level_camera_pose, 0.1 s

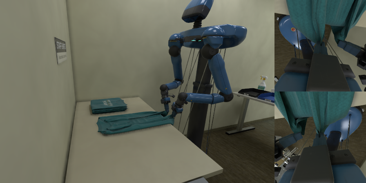R 301 535 1255, 15 90 -40, -31 43 85, 4. L 337 534 1157, -15 90 40, -31 -43 85, 3. Base. Camera 571, 1 27 96, 100 -3 0
R575634564515590460469543585004 L584634539485590540469457585003 B500500500

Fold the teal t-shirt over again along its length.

R576635561516589457470546583005 L584635541485589543470454583006
